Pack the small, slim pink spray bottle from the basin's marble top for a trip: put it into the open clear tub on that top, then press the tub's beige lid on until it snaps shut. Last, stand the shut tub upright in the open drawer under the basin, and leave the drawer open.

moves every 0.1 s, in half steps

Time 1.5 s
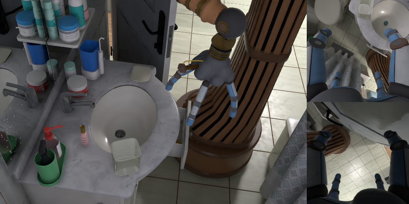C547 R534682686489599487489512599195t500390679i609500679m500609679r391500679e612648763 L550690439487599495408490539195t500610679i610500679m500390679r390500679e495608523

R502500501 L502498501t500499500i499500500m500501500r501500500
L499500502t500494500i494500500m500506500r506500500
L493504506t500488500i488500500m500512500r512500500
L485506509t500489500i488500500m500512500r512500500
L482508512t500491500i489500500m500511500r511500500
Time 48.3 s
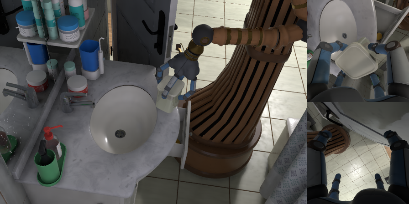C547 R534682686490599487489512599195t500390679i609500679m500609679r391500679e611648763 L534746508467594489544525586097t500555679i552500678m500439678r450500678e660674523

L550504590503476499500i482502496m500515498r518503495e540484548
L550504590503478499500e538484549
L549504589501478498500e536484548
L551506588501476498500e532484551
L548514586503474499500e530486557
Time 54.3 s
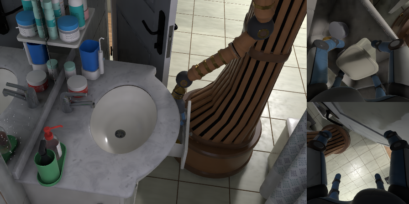C547 R534682686489599487489512599195t500390679i609500679m500609679r391500679e612648763 L534836532475595481511522597123t500567679i567500679m500424679r437500679e623693549

Lm500505500r482501498
L516498498m500506500r483501498
L518486499m500506500r483501498
L522474501
L525464502
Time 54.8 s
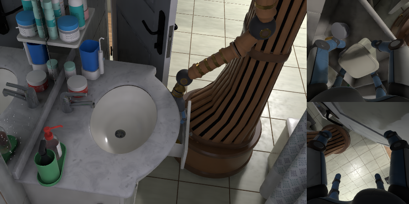C547 R534682686490599487489512599195t500390679i609500679m500609679r391500679e612648763 L534833533475595481511522597117t500568679i563502679m500431679r435501679e625692549

L527454503498498499500r484500498e550486491
L530444506496498505500i508497500r480499498
L533436510494498513500i513495499m500502500r480500497
L534436513495496517500i515494499m500501500
L540444519495496515500i511494499r482501498
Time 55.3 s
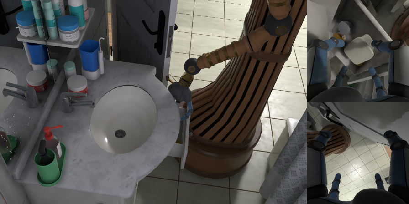C547 R534682686489599487489512599195t500390679i609500679m500609679r391500679e612648763 L540819536470592475509529595115t500568679i568501679m500432679r429499678e640688550

L542446525494498513500i504497500
L542440529495500511500i498500500r491502500
L537428529497500507500i496502500r503501501
L533418525i496502500r513500502e564464504
L528412521500498500500r515499501e559464495
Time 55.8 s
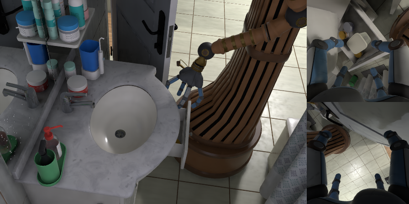C547 R534682687490599487489512599195t500390679i609500679m500609679r391500679e611648763 L550801543464589472507532594115t500568679i569500678m500432679r421501678e660678553

L527408518503498497500r511499501
L525410517503500497500
L521420516
L515440511501500498500
L510460507
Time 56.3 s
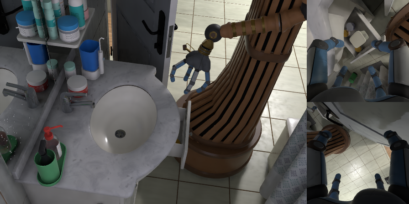C547 R534682686489599487489512599195t500390679i609500679m500609679r391500679e611648763 L556779548466590474507530595115t500568679i568500679m500432679r432500679e672670552

L507478503
hold
hold
hold
hold
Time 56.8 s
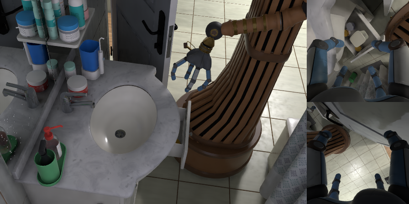C547 R534682686489599487489512599195t500390679i609500679m500609679r391500679e611648763 L557776548467591474507530595115t500568679i568500679m500432679r432500679e673668553

hold
hold
hold
hold
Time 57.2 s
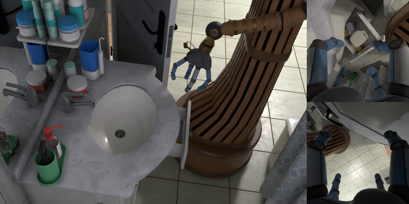C547 R534682686489599487489512599195t500390679i609500679m500609679r391500679e611648763 L557776548467591474507530595115t500568679i568500679m500432679r432500679e673668553

hold
hold
L501500498
done
